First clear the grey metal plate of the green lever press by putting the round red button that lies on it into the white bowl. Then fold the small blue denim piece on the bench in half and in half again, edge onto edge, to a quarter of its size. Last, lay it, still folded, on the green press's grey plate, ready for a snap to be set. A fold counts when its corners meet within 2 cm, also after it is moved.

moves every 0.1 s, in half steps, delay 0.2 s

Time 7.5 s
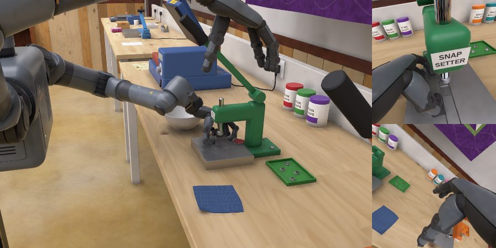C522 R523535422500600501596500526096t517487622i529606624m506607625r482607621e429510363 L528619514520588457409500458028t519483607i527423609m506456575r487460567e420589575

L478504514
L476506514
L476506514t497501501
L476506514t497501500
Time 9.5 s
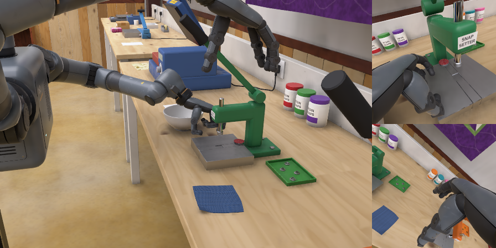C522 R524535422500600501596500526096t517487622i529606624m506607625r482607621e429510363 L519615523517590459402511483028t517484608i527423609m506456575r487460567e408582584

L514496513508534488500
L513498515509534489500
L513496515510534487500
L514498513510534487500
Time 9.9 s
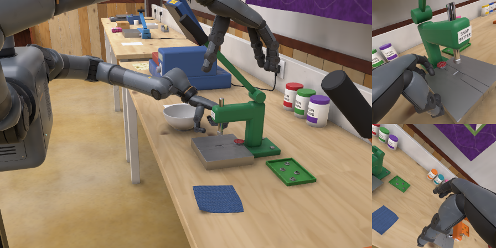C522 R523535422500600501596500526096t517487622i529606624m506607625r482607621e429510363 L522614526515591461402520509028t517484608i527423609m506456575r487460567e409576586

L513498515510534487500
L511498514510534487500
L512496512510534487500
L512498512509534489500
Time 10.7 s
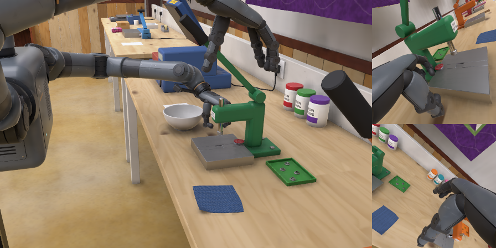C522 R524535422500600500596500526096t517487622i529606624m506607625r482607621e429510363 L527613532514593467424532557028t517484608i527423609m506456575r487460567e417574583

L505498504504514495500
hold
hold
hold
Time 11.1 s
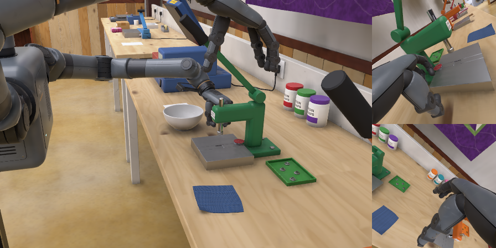C522 R524535422500600501596500526096t517487622i529606624m506607625r482607621e429510363 L529613533514594469435532568028t517484608i527423609m506456575r487460567e421576580

hold
Lt513492503i501493502m500500505r500500501
Lt536474502i503469506m500491529r500501515
Lt549453491i505451499m500449549r499474547
Lt538437474i505447486m500405530r494423546
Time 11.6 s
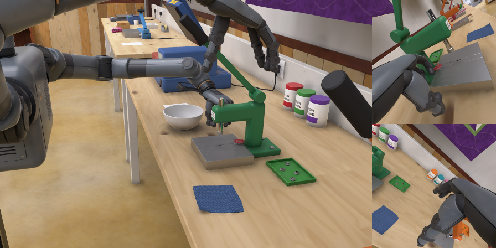C522 R524535422500600501596500526096t517487622i529606624m506607625r482607621e429510363 L529613533514594469435532569026t525480610i527419611m506456578r487460568e421576580

Lt507436464i504466483m500406499r492403517
Lt490456472m500442480r493425488
Lt488480488
Lt493497501i500503503m500498498r499490492
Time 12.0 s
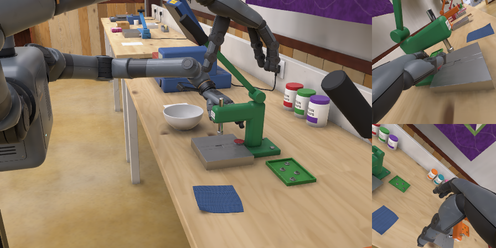C522 R524535422500600501596500526096t517487622i529606624m506607625r482607621e429510363 L529613533514594469435532569032t571410582i533362601m506362614r481379614e421576580

Lt495508511i499509509m500545516r502519512
L500498496t488515515i498521517m500593497r507575512
Lt480519515i497524517m500595459r508599475
Lt479516509m500558444r506574442
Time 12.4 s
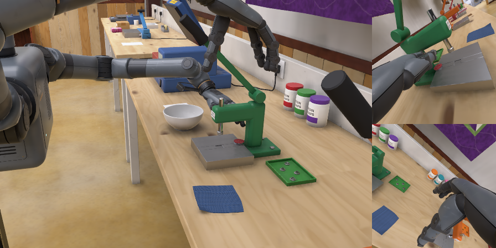C522 R524535422500600500596500527096t517487622i529606624m506607625r482607621e430510363 L529613533514594469435532569014t559404582i532366605m506381623r480373611e421576580

Lt486507502i499511506
Lt494505502
L500500500t498502502i500503501m500500493
Lt499502502m500499494r500500498
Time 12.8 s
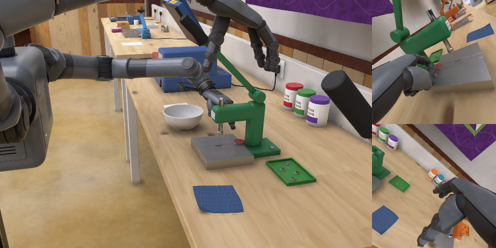C522 R523535422500600500596500526096t517487622i529606624m506607625r482607621e429510363 L529613533514594469435532569000t537420593i530388620m506460571r487463563e421576580

L504506495499500497500
L509514489500500496500t499500499
L512518483501498494500
L513518480501498494500
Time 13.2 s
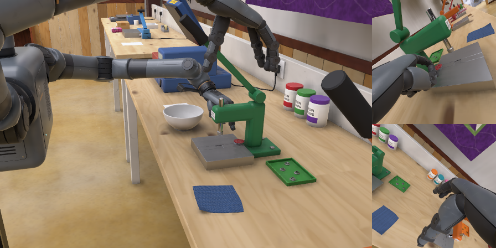C522 R523535422500600501596500527096t517487622i529606624m506607625r482607621e429510363 L530614533515594469435533569000t536423595i530390621m506459564r487462559e421576580

L512516477
L512512479499500497500
L509508480
L506506483
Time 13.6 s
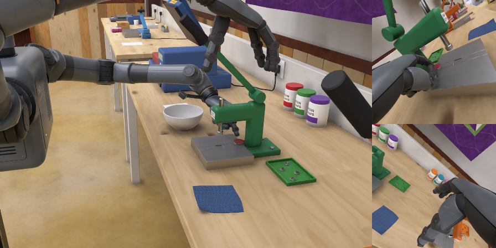C522 R524535422500600501596500527096t517487622i529606624m506607625r482607621e430510363 L533617528519593469436535568000t535422594i530390621m506459564r487462559e423578578

hold
L501498498
hold
hold
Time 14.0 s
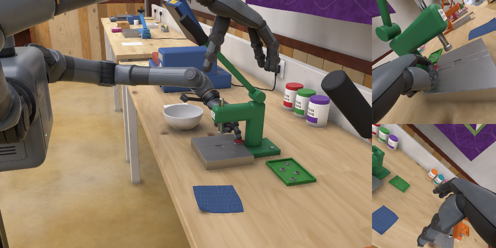C522 R524535422500600501596500527096t517487622i529606624m506607625r482607621e429510363 L534618526519593469436536568000t535422594i530390621m506459564r487462559e424580576

L500500500
L500504500
L500506500
L500508500
L500508500e499496502
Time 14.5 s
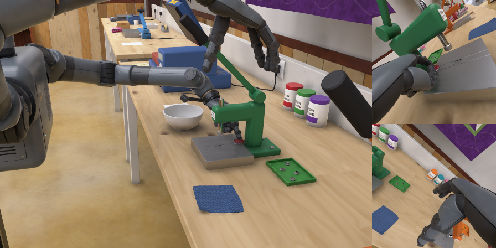C522 R524535422500600501596500526096t517487622i529606624m506607625r482607621e429510363 L534619526519593469436536568000t535422594i530390621m506459564r487462559e424580576

L500508500
L500506500
L498508499
L499508502
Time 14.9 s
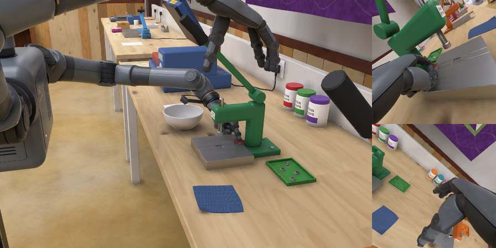C522 R524535422500600501596500526096t517487622i529606624m506607625r482607621e429510363 L534620526519593469436536568000t535422594i530390620m506459564r487462559e425579576

L500500500
Li500503501
hold
L500500500i500503501
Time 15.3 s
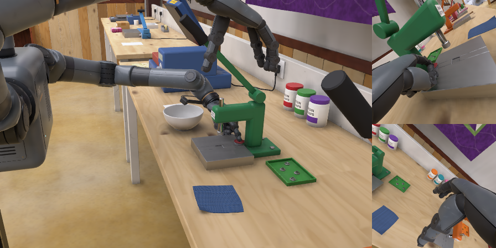C522 R523535422500600501596500526096t517487622i529606624m506607625r482607621e429510363 L534620526519593469436536568000t535422594i530389620m506459564r487462559e425580576

hold
Li500503502
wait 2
L499504502i500502501
L498506504
L494506508
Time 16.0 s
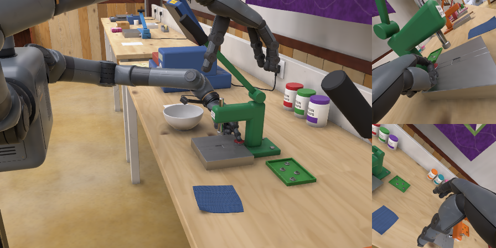C522 R523535422500600501596500526096t517487622i529606624m506607625r482607621e429510363 L534620526519593469436536568000t535422594i530390621m506459564r487462559e425580576

L492504512
L491504516
L489504519
L487504520i500504501
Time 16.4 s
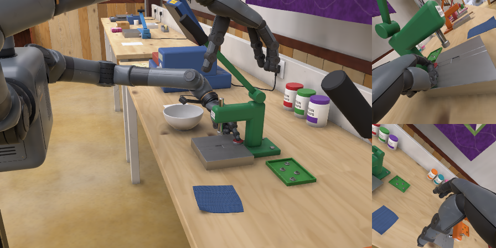C522 R523535422500600501596500526096t517487622i529606624m506607625r482607621e429510363 L533620527520593469436536568000t535422594i530388620m506459564r487462559e423580577

L485504519
L483504519
L481504518i500504501
L478504514i500505501
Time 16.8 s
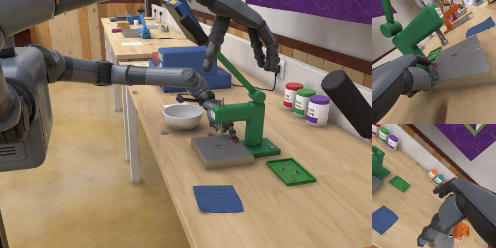C522 R523535422500600501596500527096t517487622i529606624m506607625r482607621e429510363 L530620531520593469436536568000t535422594i530388620m506459564r487462559e420580579

L478504514
L477504512
L478504510i499505502
L481504509i500504502
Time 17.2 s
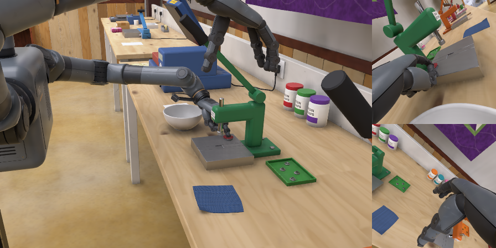C522 R523535422500600501596500527096t517487622i529606624m506607625r482607621e429510363 L526621534520593469436537568000t535422594i530389620m506459564r487462559e416580582

L483504510
L489504506i499506502
hold
hold
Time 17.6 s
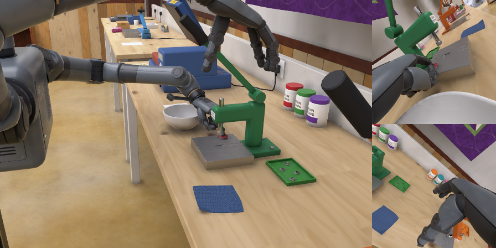C522 R523535422500600501596500527096t517487622i529606624m506607625r482607621e429510363 L522621536520593469436537568000t535422594i530389620m506459564r487462559e412579584

hold
Li499505502
L500498500500500500500
L499490502502500501500
L498484499503498503500
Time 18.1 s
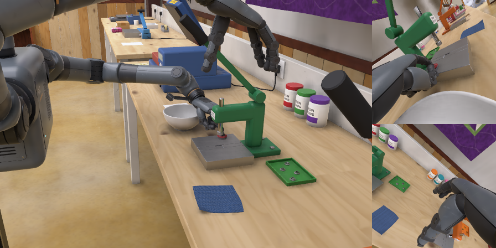C522 R523535422500600501596500526096t517487622i529606624m506607625r482607621e429510363 L522620536520593468436537568000t535422594i529391621m506459564r487462559e412579584

L498480495504492506500i500501501
L500480491505488509500i500496499
L500480489507484510500
L499480487508482512500i500496498
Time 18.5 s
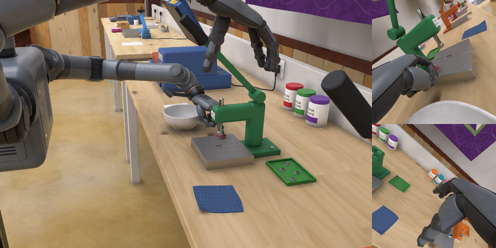C522 R524535422500600500596500527096t517487622i529606624m506607625r482607621e429510363 L521617535518594471433533566000t535422594i529395622m506459564r487462559e411577585

L498478484508478517500
L498478484508476517500
L498478484508476517500
L498478484508478517500
